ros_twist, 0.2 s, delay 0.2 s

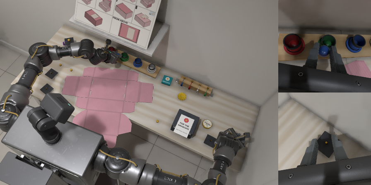R 486 -768 844, 53 -51 -67, -69 -72 0, 31. L 723 45 866, 73 -23 -65, -31 -95 0, 24. Camera -146 -412 2138, 46 16 -87, 38 -93 3

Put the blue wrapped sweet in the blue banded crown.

right_twist: {linear: {x: 0.000, y: 0.000, z: 0.000}, angular: {x: 0.00, y: 0.00, z: 0.00}}
right_gripper: {position: 0.031}
left_twist: {linear: {x: 0.025, y: -0.183, z: -0.010}, angular: {x: 0.01, y: 0.01, z: -0.18}}
left_gripper: {position: 0.020}
